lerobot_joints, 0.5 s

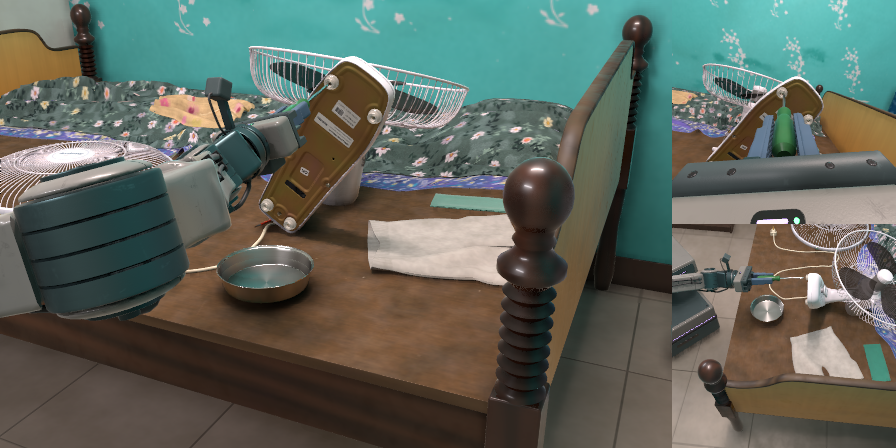R joints 34 73 81 113 -22 -37 110, 657 309 760, 69 71 13, 66 -70 28, 23. Torso joints 158. Camera 390 -649 1007, 30 87 -39, 94 -33 -2
{"j1.pos": 33.6, "j2.pos": 73.4, "j3.pos": 80.8, "j4.pos": 112.6, "j5.pos": -21.8, "j6.pos": -37.4, "j7.pos": 109.6, "grip.pos": 21, "t1.pos": 158.3}

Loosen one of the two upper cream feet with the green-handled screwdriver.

{"j1.pos": 32.3, "j2.pos": 73.8, "j3.pos": 80.5, "j4.pos": 111.7, "j5.pos": -21.8, "j6.pos": -37.7, "j7.pos": 109.2, "grip.pos": 0, "t1.pos": 158.3}
